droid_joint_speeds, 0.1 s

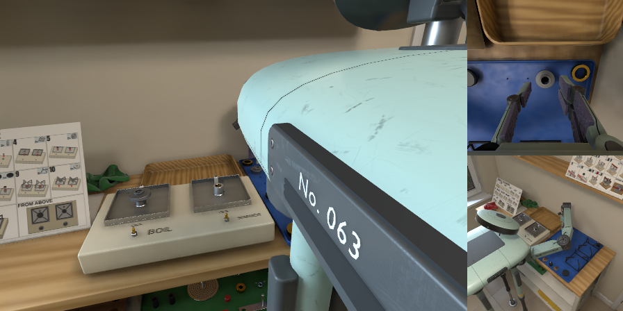R joints 42 108 -82 86 -72 99 -46, 771 30 73, 0 0 -100, 100 5 0, 50. Torso joints 581. Base. Camera -74 233 443, 91 -13 -39, -15 -99 -4

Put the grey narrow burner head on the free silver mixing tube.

[0.02, -0.04, -0.03, 0.06, -0.04, -0.05, 0.02, 0.58, 0.000, 0.000, 0.000, 0.00]
